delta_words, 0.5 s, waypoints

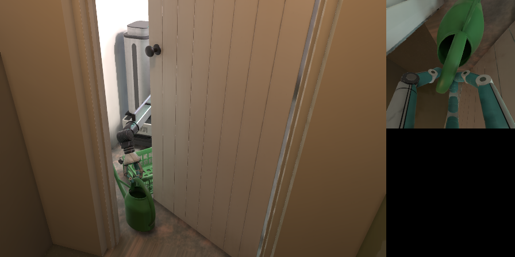R -260 1094 1312, 31 82 -49, 86 -2 51, 18, tips 0 -27 147, 10 8 142, -5 10 143. Camera 1435, 2 50 87, 100 -5 0

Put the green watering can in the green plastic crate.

R up 58 near 1 tipaway 1 close 14t500517493i496493497m503483495
